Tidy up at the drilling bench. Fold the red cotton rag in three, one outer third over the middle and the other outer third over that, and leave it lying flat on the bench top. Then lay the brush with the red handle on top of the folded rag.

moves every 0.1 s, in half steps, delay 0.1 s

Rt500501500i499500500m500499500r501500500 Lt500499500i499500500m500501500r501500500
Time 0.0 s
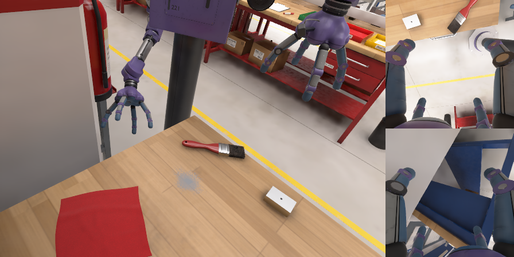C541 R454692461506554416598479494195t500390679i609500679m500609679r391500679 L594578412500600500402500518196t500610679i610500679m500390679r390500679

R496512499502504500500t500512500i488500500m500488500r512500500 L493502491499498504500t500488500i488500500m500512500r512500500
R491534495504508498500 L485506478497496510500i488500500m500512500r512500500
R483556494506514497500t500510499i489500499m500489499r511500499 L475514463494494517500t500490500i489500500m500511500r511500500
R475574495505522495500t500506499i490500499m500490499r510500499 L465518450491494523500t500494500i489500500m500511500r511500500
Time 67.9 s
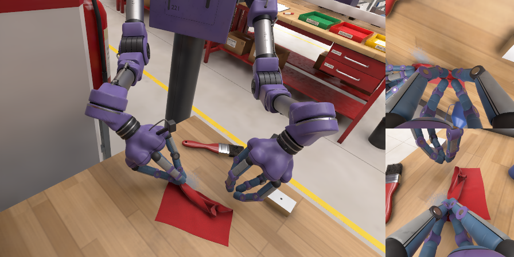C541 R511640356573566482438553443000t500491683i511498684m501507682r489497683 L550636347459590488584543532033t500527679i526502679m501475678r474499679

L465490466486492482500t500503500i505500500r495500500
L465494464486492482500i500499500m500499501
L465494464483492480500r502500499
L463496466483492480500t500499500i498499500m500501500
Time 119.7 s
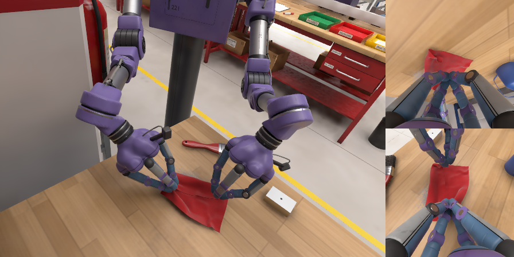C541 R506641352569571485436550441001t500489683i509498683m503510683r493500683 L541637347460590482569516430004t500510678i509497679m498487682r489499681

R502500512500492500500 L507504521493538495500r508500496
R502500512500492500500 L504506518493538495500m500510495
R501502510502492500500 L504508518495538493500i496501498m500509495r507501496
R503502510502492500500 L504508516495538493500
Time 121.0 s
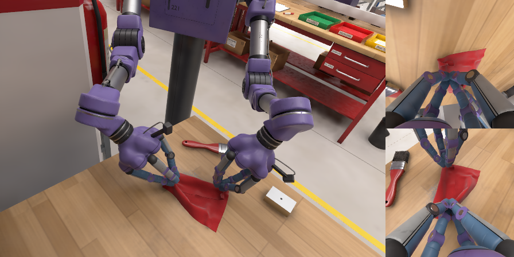C541 R507641356571570493443550435001t500489683i509498683m503510683r493500683 L543640355462592494528505404005t500511678i510498678m499487681r489500680

Li496501498r506501496
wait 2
Lt500503501i503501501m500500499r499501499
Lt500501501i501501501m500502499r501501499
hold
Li499500500m500503499
Li498500500
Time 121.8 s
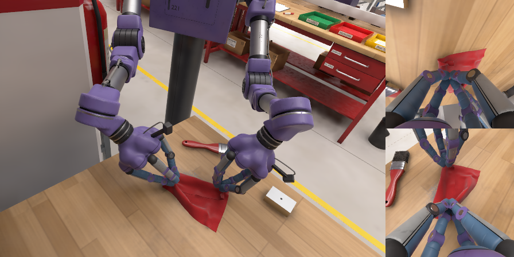C541 R507641356571570493443550435001t500489683i509498683m503510683r493500683 L543640355462592494528505404007t500513679i511499680m498487680r488501680

Lr503501499
Lt500499499i502500499m499500499r499501499
Li502499499
hold
Lt500502500m500500499r500501499
Lt500494494i486501491m500515490r514501490
Lt500485487i473501480m501529479r527501480
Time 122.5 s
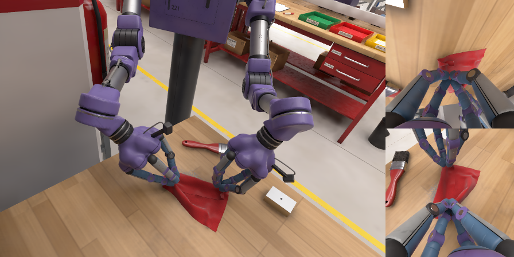C541 R507641356571570493443550435001t500489683i509498683m503510683r493500683 L543640355462592494528505404007t500514678i513498679m498487679r487502679

Lt500480485i468500475m501533474r532500475
Lt500487491i478500484m501523483r523500484
Lt500494496i487500492m502514491r514499491
Lt500500499i496500498m502505497r505498497
Lt500504501i503500501m502498500r499499500
Lm502499500r499499500
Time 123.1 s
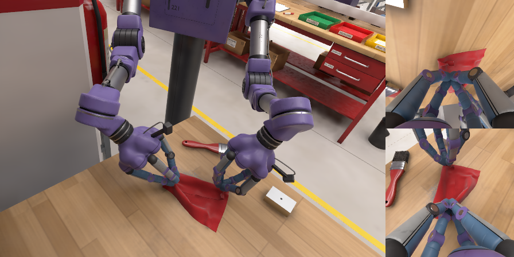C541 R507641356571570493443550435001t500489683i509498683m503510683r493500683 L543640355462592494528505404004t500514676i510500676m498490677r488503677

Li501501500m502500500r500499500
Lt500499500i498500499m502503499r502499499
Lt500489494i484500490m501516490r516499490
Lt500480488i472499480m501528479r528499480
Lt500479486i470499476m501530475r530499476
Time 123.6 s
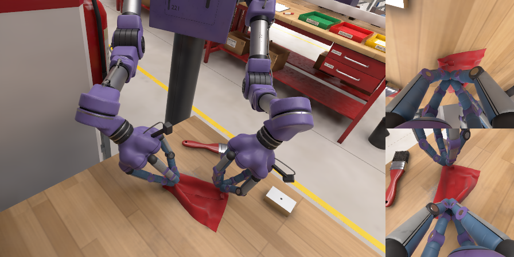C541 R507641356571570493443550435001t500489683i509498683m503510683r493500683 L543640355462592494528505404003t500513675i510501676m499491676r490502676

Lt500486491i478500484m501523483r522500484
Lt500492495i487500491m500514491r514500491
Lt500498499i495501497m500505497r505501497
Lt500504501i504501501m500497501r497500501
Li503501501r497500501
hold
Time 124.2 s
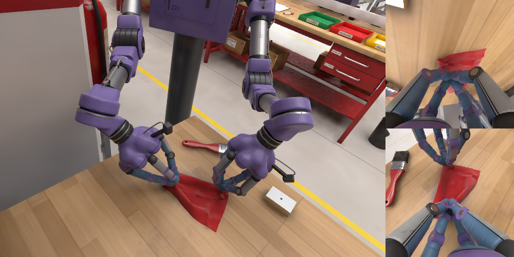C541 R507641356571570493443550435001t500489683i509498683m503510683r493500683 L543640355462592494528505404008t500516676i512501676m499488677r487502676

Lt500499500i499500500m499500500
Lt500498501m500501500r501499500
L498498496500492502500t500501501i502499501m500498501r498499501
L495492493502482504500t500511502i513500502m501487502r488499502
L493490489503474506500t500518501i521500502m501479502r480499502
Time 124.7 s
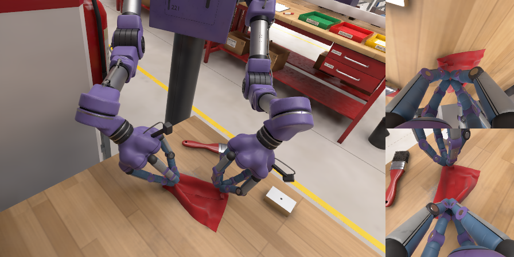C541 R507641356571570493443550435001t500489683i509498683m503510683r493500683 L543639354461592492534506406014t500519677i515501677m499485677r484501677

L492488485503468510500t500516501i519500501m501481501r482499501
L492490483503464510500i512500501m500488501r489499501
L492490481503464510500i505499501
L487492477503464510500t500500501m500499500
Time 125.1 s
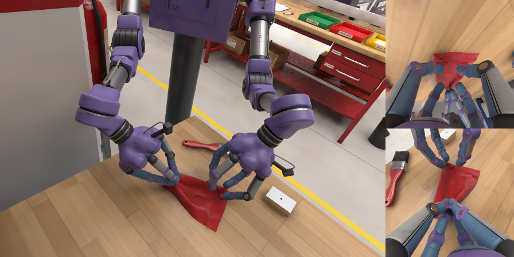C541 R507641356571570493443550435001t500489683i509498683m503510683r493500683 L541637350458589484555511418048t500534678i534501679m500466679r467500679

L487496475503464510500t500499500i500499500
L487498473501464510500t500499500
L487498473501464510500r501500500
L486498471503464510500i499500500m500501500
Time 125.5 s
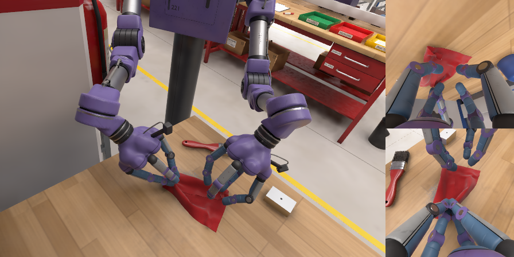C541 R507641356571570493443550435001t500489683i509498683m503510683r493500683 L538636344457587475574518435047t500533679i534500679m500467679r466500679

L486498470503464510500
L486500468501464510500
L486500470501464510500
L486500470503464510500
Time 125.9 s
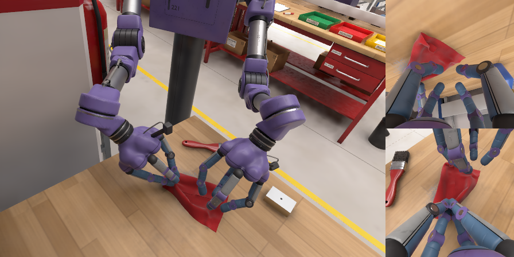C541 R507641356571571493443550435001t500489683i509498683m503510683r493500683 L535636337459585466587525457047t500533679i533500679m500467679r467500679

L488500471503466510500
L491504475501464510500
L493508479501464510500
L494512483503464510500
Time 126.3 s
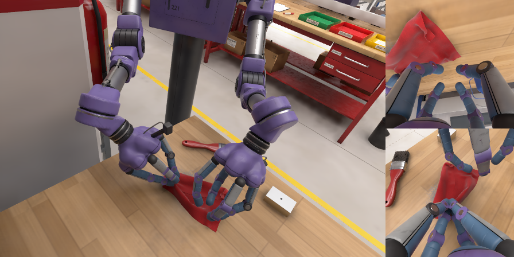C541 R507641356571570493443550435001t500489683i509498683m503510683r493500683 L533637331462583458593533481047t500533679i533500679m500467679r467500679

L494514483503464510500
L496516484503464508500
L496516486501464508500
L497516490501470508500
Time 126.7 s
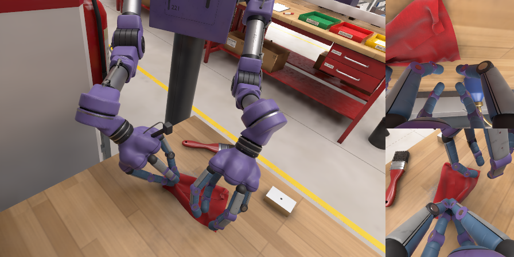C541 R507641356571570493443550435001t500489683i509498683m503510683r493500683 L533640328469581451592539506047t500533679i533500679m500467679r467500679

L499516492501480506500
L499510494500490502500
L498504498500496500500
hold
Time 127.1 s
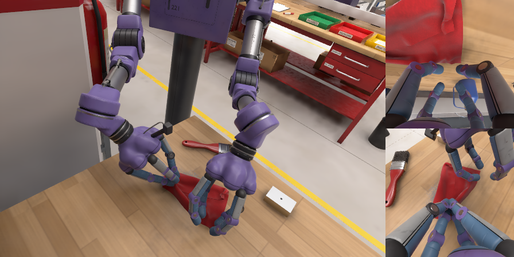C541 R507641356571570493443550435001t500489683i509498683m503510683r493500683 L532642326471581449590541515047t500533679i533500679m500467679r467500679

hold
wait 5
L500508500
L498516500
L498520500
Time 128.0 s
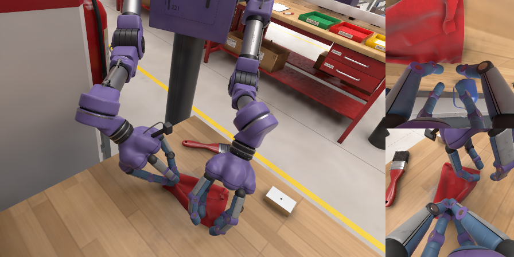C541 R507641356571570493443550435001t500489683i509498683m503510683r493500683 L532643327471581449590541515047t500533679i533500679m500467679r467500679

L498516500
L500510500
L500508500
L500508500
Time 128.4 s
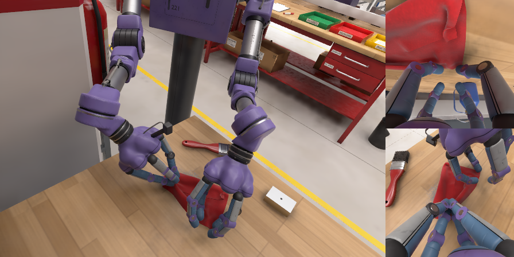C541 R507641356571570493443550435001t500489683i509498683m503510683r493500683 L532645327472581449590541515046t500533678i533500679m500467679r467500679

L500508500t500501501
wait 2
Lt500503502
L498508502t500497501i496501500m500504500r505500500
L498510502
L497512504t500496501i496501500m500505500r505500500
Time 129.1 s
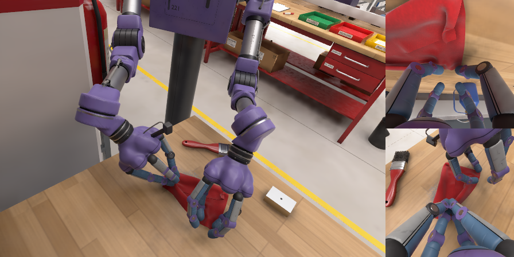C541 R507641356571570493443550435001t500489683i509498683m503510683r493500683 L532646327472581449590541515040t500528678i530499678m500469679r469500679

L497510506t500497501i496501501m500505500r505500500
L497510506t500497501m500505500r505500500
L499510506t500497501i497501501m500505500r506500500
L499510506t500497501i496501501m500505500r506500500
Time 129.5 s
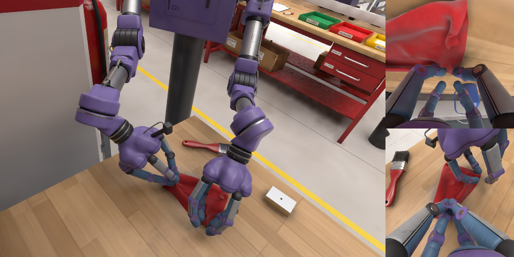C541 R507641356571570493443550435001t500489683i509498683m503510683r493500683 L532647328472581448590541515027t500521678i524499678m500475679r475500679

L499510506t500497501i496501501m500505500r506500500
L497510504t500497501i496501501m500505500r506500500
L497510504t500497501i496501501m500505500r506500500
L499510506t500497501i496501501m500505500r506500500
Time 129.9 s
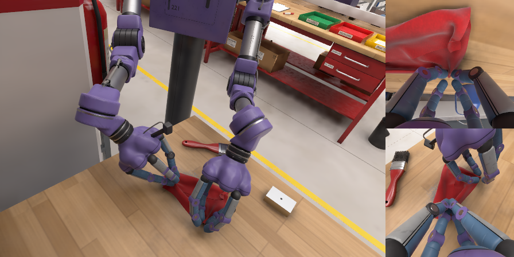C541 R507641356571570493443550435001t500489683i509498683m503510683r493500683 L531647329472581448590541515015t500515678i517498679m500480679r482500680

L499508506t500497501i496502500m500506500r507500499
L499508506t500497501i495502500m500506500r507500499
L497510506t500496500i494502499m500506499r507500499
L497510506t500495500i493503499m500507499r507500499
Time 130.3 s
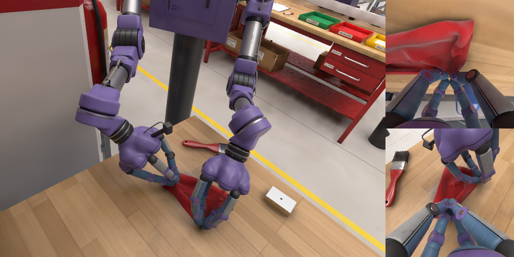C541 R507641356571570493443550435001t500489683i509498683m503510683r493500683 L531647330471581448590541515006t500511679i514497680m500486680r488500680

L499510506t500499500i498503499m500507499r509500501
Lt500500499m500508499r510500499
Lm500510500
Lt500497499i495504498m500512498r511500495
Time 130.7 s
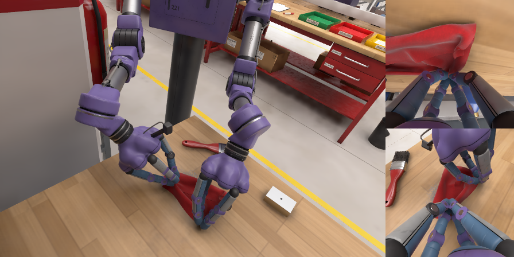C541 R507641356571570493443550435001t500489683i509498683m503510683r493500683 L531647330471580448590542515003t500511680i514497680m500488682r489500684

Lt500487493i480503489m500522485r524500487
L500510502t500478486i468503478m499536471r538500475
Lt500472481i460503470m498542463r547500466
Li461504470m498542465
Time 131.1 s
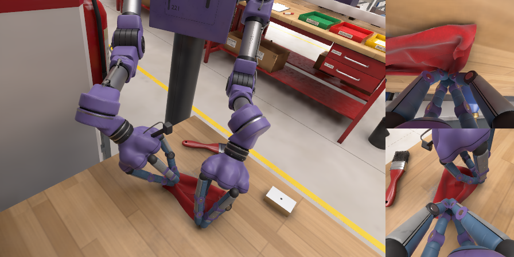C541 R507641356571570493443550435001t500489683i509498683m503510683r493500683 L531648330471581448590541515001t500509679i513496680m502489682r493499682

Lr545501467
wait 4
L502500502498510500500
L506494503496522501500
L511488505494532501500
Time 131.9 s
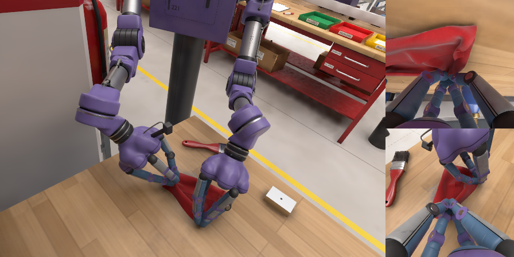C541 R507641356571570493443550435001t500489683i509498683m503510683r493500683 L531648331469580449590541510000t500509679i513496679m502489682r494499682

L511484505494536501500t500476484i464504474m498539469r541501471
L513482504494538501500t500479486i467504478m498536473r537501475
L513482506492540501500t500476484i464504474m498539470r541501471
L515480508492540499500t500474482i461504471m498543466r545501467
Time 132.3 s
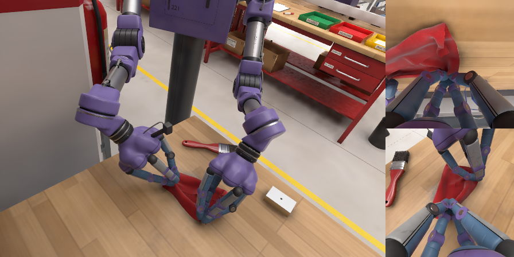C541 R507641356571570493443550435001t500489683i509498683m503510683r493500683 L533644332457578455590541485001t500509679i513496680m502489682r494499682

L515480510492540499500
L516480512494540499500
R500500502500498502500 L518482516494540497500
R499498504 L518484518492538497500
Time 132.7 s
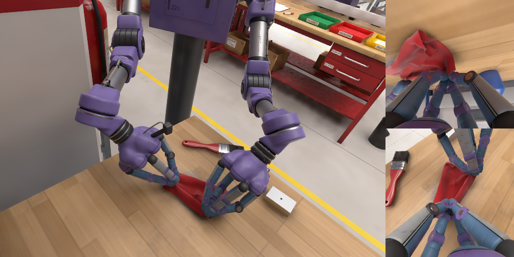C541 R507641356570571493443550435001t500489683i509498683m503510683r493500683 L536640336445576466581538454001t500509679i513496680m502489682r494498682

R499498504500498500500 L515488520492538497500
R499500504500498500500 L515492522493540495500
R499500504500496500500 L513494525493540495500r544502467
R499498506 L513496525493538495500
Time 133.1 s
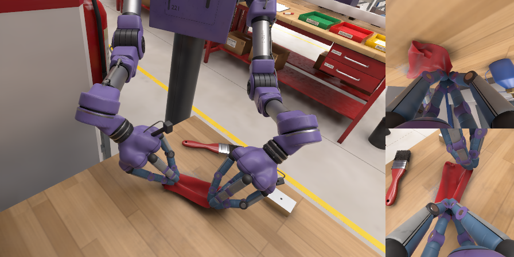C541 R506641357570571494444550434001t500489683i509498683m503510683r493500683 L538638340440576476568532434001t500509679i513496680m502489682r494498682

R499498506500496500500 L511496525491538495500
R499500506 L509498525491538493500
R501500504500498500500 L509500525491540493500
R501502506500498500500 L509502521493540493500
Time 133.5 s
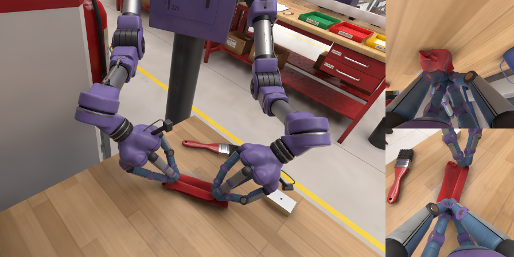C541 R506641358570571495445550433001t500489683i509498683m503510683r493500683 L541637346438578488548525416001t500509679i513496680m502489682r494499682

R501502506500496500500 L506504519493538491500
R499502504 L504508520493538491500
R499500504500498500500 L504508518491536491500
R499502504500498500500 L504508514493530491500
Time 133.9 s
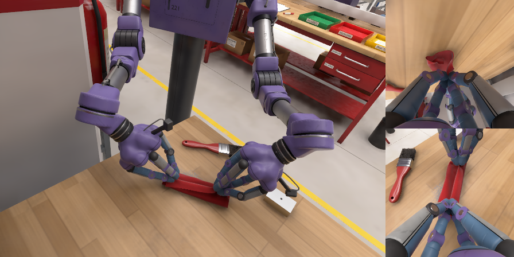C541 R506641360570571496447550432001t500489683i509498683m503510683r493500683 L542639351442581501521516404001t500509679i513496680m502489682r494499682

L503508512495524493500
L501506508t500476484i464504474m498540470r541501471
L501502504500504498500t500481488i471504481m498532477r533502479
Lt500487493i479504488m498524485r523502487
